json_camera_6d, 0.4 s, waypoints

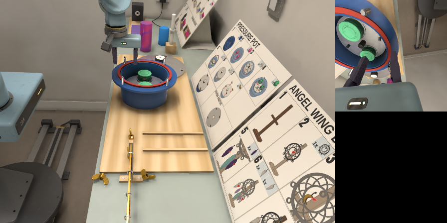R -169 -172 861, -8 79 60, -99 -2 -11, 54. Base. Camera 549, 8 -79 -60
{"arm": {"position": [-0.169, -0.172, 0.861], "rotation": [0.073, 0.610, -0.789, -0.994, -0.021, -0.109], "gripper": 0.054}, "base": [0.000, 0.000, 0.000]}

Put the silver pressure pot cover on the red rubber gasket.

{"arm": {"position": [-0.145, -0.218, 0.882], "rotation": [-0.004, 0.606, -0.795, -0.997, -0.066, -0.045], "gripper": 0.054}, "base": [0.000, 0.000, 0.000]}
